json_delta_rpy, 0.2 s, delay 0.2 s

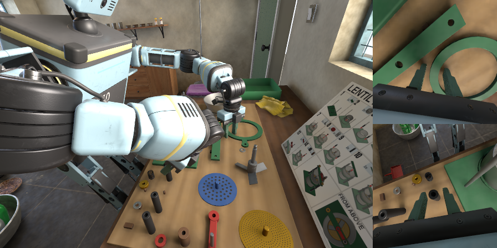R 389 -197 878, -61 11 -79, 17 98 0, 36. L 590 74 827, 0 0 -100, 77 64 1, 38. Base. Camera 555 -554 1265, -21 83 -52, 98 20 -9

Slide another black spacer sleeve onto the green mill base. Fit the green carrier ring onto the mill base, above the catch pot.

{"right": {"grip": 0.00}, "left": {"grip": 0.00}}
